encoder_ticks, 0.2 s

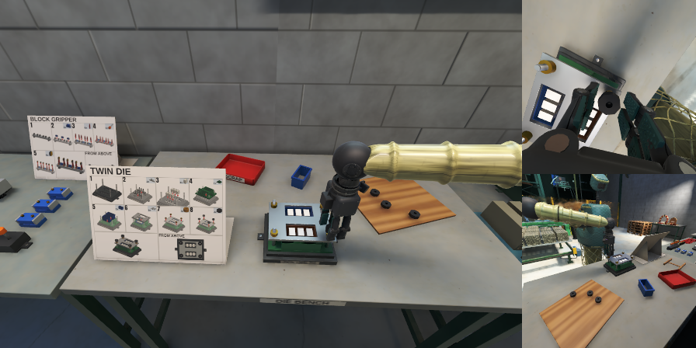R joints 114 58 66 131 -83 -79 -28, 551 -212 140, 0 0 -100, -99 -14 0, 45. Torso joints 638. Base. Camera 136 -2 659, 79 -1 -62, -1 -100 0
3347,2705,2795,3539,1109,1149,1728,45,638,0,0,2048

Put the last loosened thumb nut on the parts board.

3354,2700,2787,3539,1109,1149,2014,45,638,0,0,2048
